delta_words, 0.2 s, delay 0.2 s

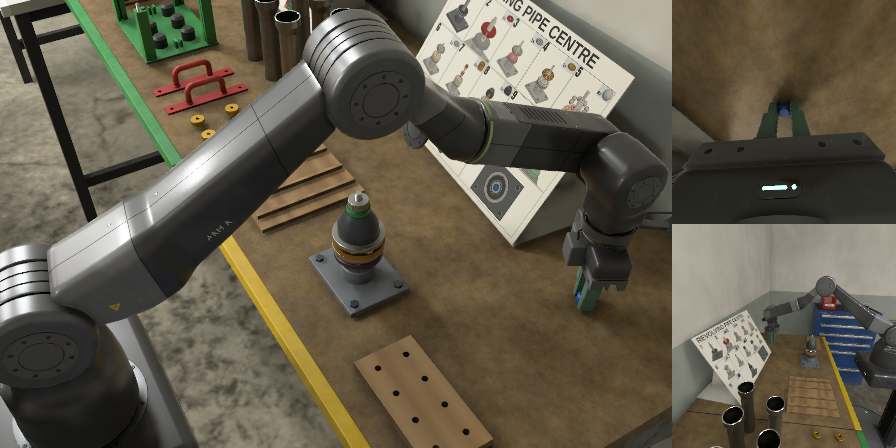R 339 795 673, 0 100 0, -2 0 -100, 17. Base. Camera 809, -1 69 72, 100 2 0

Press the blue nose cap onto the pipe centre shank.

R left 2 up 21 tipaway 0 close 9 B500500500
